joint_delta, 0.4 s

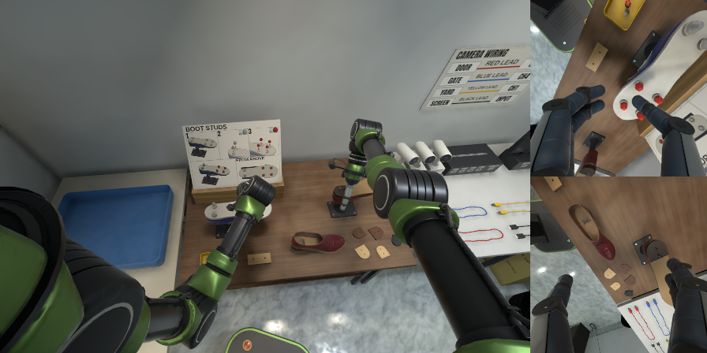R joints -9 62 12 6 -114 10, 672 -116 1090, 0 0 -100, 100 0 0, 126, tips 0 -75 146, 12 74 147, -12 74 147. L joints -10 3 100 -34 -82 -120, 522 201 1027, 0 -1 -100, 63 77 -1, 37, tips 0 27 145, 12 -27 146, -12 -27 146. Torso joints 844. Base. Camera 107 21 1841, 58 17 -80, 28 -96 0

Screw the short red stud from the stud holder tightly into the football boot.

R500500499500501500500 L481398627491467498500t500500500i500500500m500500500 B500500500
